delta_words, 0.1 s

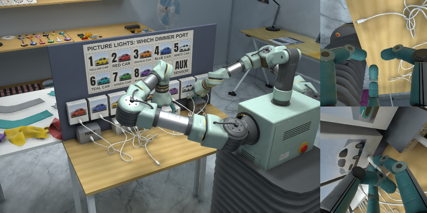R 179 794 1637, -44 68 59, 22 71 -67, 20, tips 0 29 102, 6 4 147, -17 9 151. L 8 725 1230, 0 100 -1, -72 0 69, 28, tips 0 22 132, 19 -11 132, -18 -11 132. Base. Camera 924, 0 47 88, 100 0 0

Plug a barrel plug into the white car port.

R up 1 away 3 tipaway 0 close 15i493498497m509496497 L right 0 open 1t500500500i500500500m500500500 B500500500
